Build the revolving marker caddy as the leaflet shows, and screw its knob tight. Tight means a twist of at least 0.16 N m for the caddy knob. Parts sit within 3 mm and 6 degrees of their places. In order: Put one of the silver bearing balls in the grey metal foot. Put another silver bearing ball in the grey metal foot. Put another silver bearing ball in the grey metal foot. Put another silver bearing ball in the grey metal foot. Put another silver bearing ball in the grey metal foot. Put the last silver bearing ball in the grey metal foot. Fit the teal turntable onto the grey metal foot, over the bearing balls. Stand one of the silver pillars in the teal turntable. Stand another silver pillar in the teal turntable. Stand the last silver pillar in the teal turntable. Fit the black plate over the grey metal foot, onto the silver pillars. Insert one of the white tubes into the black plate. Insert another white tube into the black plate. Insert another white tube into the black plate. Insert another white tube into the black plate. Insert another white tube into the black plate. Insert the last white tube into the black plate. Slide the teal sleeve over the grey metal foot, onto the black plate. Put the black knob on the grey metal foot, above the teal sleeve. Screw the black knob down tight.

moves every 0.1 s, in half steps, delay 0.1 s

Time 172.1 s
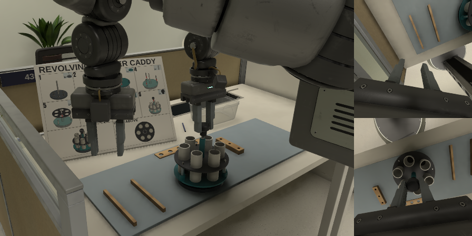C523 R520590441505600492419500442028e559494483 L468581392500600500600500501040e446487341

hold
hold
R502504499
hold
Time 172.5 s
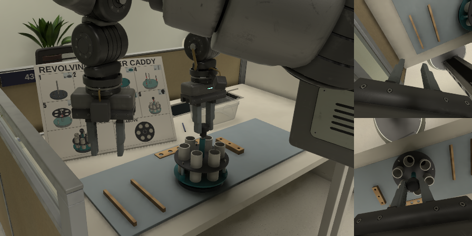C523 R520590442505600492419500442028e559495483 L468581392500600500600500501040e446487341

R502502499
R502504499
R502506499
R502506499
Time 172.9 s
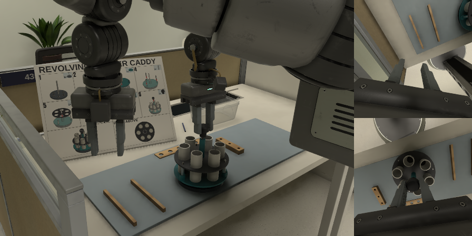C523 R520591442505600492419500442028e559495483 L468581392500600500600500501040e446487341

R502504499
R502504499
R502506499
hold
